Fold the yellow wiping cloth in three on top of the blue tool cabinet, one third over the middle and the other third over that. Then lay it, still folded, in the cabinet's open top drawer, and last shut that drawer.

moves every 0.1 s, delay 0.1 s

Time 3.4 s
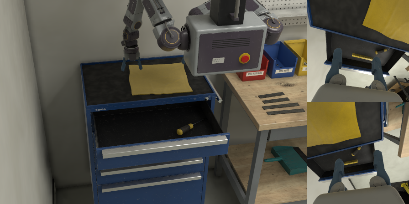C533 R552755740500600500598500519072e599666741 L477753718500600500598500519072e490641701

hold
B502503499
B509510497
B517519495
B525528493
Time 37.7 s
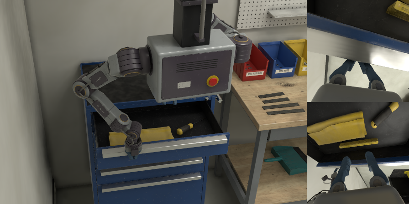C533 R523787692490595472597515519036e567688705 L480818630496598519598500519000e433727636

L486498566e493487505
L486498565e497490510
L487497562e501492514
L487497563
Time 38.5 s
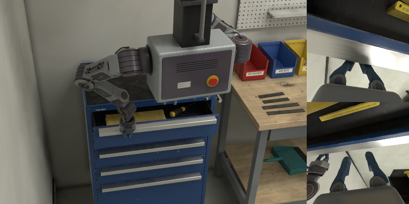C533 R523787693491595472597515519036e567688705 L472818670496598519598500519000e433721645

L488497562
L488497559
L490497553
L492497545
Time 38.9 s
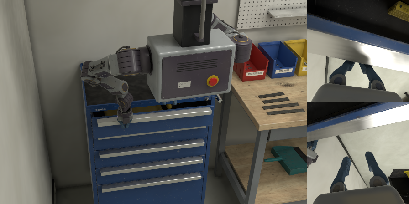C533 R523787693491595472597515519036e567688705 L468818690496598519598500519000e438720652

L494497535
L495497525
L497498515
L499498507
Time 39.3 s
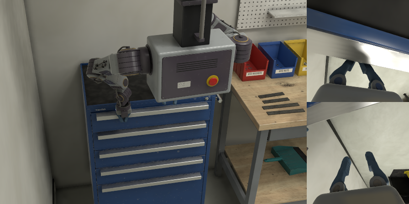C533 R523787693491595472597515519036e567688705 L466818700496598520598500520000e444719658

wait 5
L500497501
hold
hold
L500497503
L499497504
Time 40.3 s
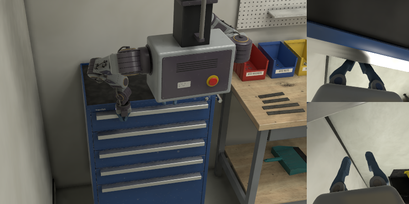C533 R523787693490595472597515519036e567688705 L466818702496598520598500520000e445719658

hold
hold
hold
L502496491
R499499501500500500509 L505494477501500500513
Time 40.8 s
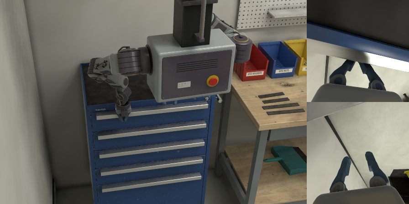C533 R523787692491595472597515519036e567688705 L466818702496598519598500520000e445719659

L508487460e473494480
R500500500 L500500500500500500500
L500500500500500500503
hold
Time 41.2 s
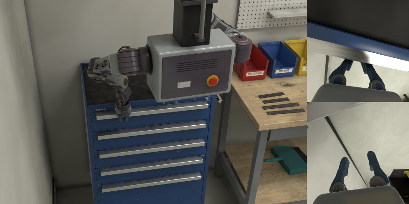C533 R523786693490595472597515519045e567688705 L465817702496598520598500520015e444719659

hold
hold
hold
R500500500500500500527 L501498487500500500540
